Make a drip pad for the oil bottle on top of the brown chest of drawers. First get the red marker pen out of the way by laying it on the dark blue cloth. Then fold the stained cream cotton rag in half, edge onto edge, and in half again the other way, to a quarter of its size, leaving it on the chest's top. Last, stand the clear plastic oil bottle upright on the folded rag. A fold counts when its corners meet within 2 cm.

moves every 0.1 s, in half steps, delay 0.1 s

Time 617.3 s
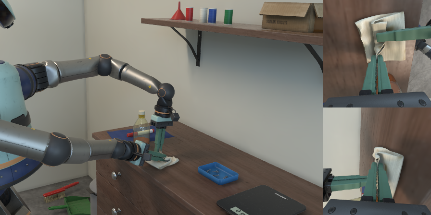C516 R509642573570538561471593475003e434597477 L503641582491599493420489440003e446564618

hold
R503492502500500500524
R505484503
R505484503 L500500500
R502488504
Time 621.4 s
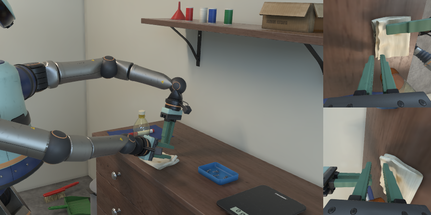C516 R515636573565538566474593473027e434596478 L510635588483598486427478435014e451564612

L507488504
hold
L500500500
hold
R496496495 L501500494502500497493
R482486479499498502500 L507496479506500494500
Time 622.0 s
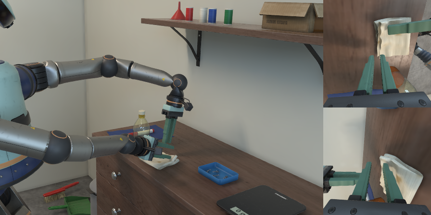C516 R515636573565538566474593473027e435596477 L511633588484598486427479435014e451564612

R472480464496496502500 L512494466508502491500
R471478458496498502500 L517498454510502487500
R472482461498498503500 L518502453511500488500
R477484464 L519508451511500488500
R481488464 L519516454509500489500
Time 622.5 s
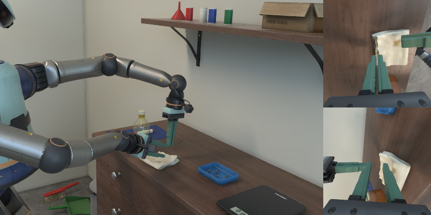C516 R508631564563540566472592471027e438595462 L514633579493600494425491434003e453562609

R483490465 L517528466508500491500
R485492466 L515538478506500494500
R486494472 L512540491e507510483
R490496481 L508532502
L502516504
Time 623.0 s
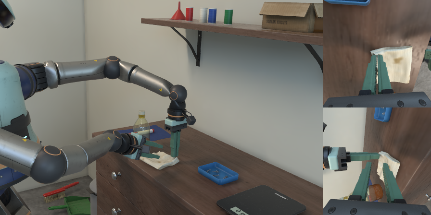C516 R504628555563540567472591471027e438595450 L519641571500600500425500434003e457564603

R499500497
hold
hold
L501478503
L502458505501498498500
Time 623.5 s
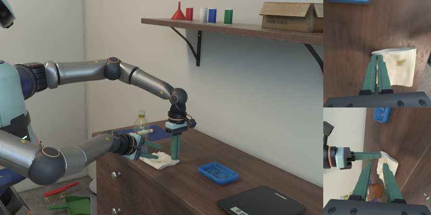C516 R503628554563540567472591471027e438595448 L519642572500600500425500434003e457564603

L497452510
L493462512
L497478510
hold
hold
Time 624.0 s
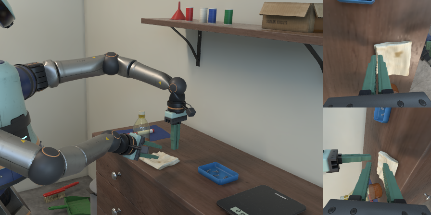C516 R503628554563540567472591471027e438595448 L518633574501600500426501433003e455560606

L500500500
L496500502
L482502520499500502500
L465506538
L457510547499502502500
L458514545
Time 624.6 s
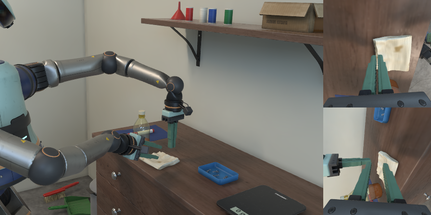C516 R503628554563540567472591471027e438595448 L513634579500600500425500433003e450560614

L463528541
L472540533
L485544519
L496540507502500501500
L501524503
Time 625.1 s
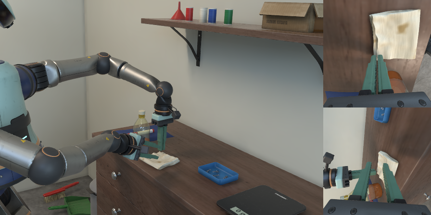C516 R503628554563540567472591471027e438595448 L506643588500600500425499434003e445564620

hold
hold
L502466497500500500540
L503434495498498499540e494468503
L501416494499494497540e490464506
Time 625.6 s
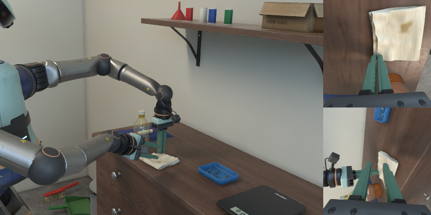C516 R503628554563540567472591471027e438595448 L506642588499600500425500434007e445563620

L499412493499490497540
L498420495498480495536
L497428494498472492500
L495434497496468491500
L497436498496468491500
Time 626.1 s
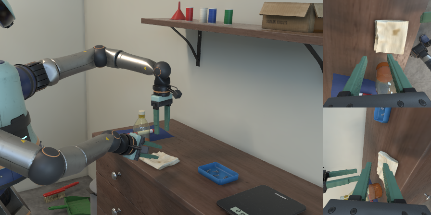C516 R503628554563540567472591471027e438595448 L506618586506600499438503421056e440555623

L495438497498468492500
L492440498498466492500
L486446504496466491500
L480454507496468491500
L476462510499468490500
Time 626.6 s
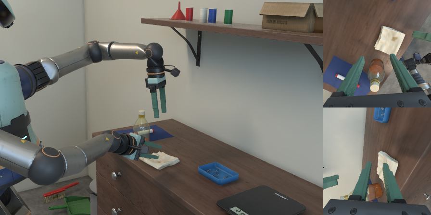C516 R503628554563540567472591471027e438595448 L503602586516599499466504406061e434552628

L473468512499466490500
L469476515498466492500e468500521
L468484516498468492500
L465490517496468491500
L461494520496466491500
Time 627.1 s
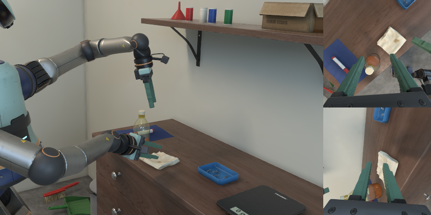C516 R503628554563540567472591471027e438595448 L496595590525597503495504400061e427552632

L459498523498466492500
L459500523498470492500
L463502521499476493500
L472502517500482496500
L486500508499490497500
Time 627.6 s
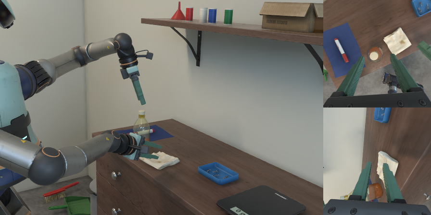C516 R503628554563540567472591471027e438595448 L485594596533594509525500403061e416561639

L496500502500496500500
hold
hold
L502522501
L504544505
